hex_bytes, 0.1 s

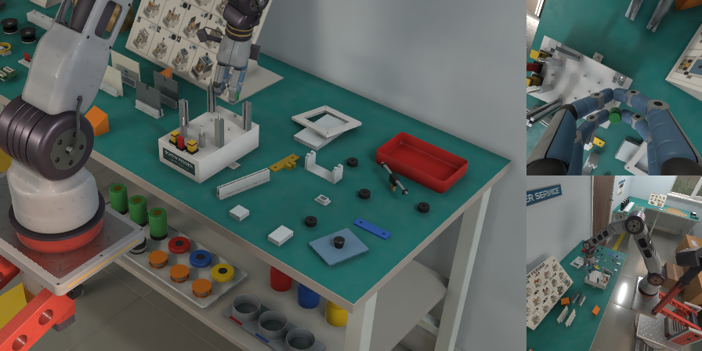R -61 974 1636, -17 98 5, 23 -1 97, 0, tips 18 -7 143, 18 5 143, -18 15 146, -18 -14 146. Base. Camera 1100, 1 59 80, 100 -2 0

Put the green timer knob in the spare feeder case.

7F28038457F47FF844FFF80080080080080080080080080080080D7F9800800800
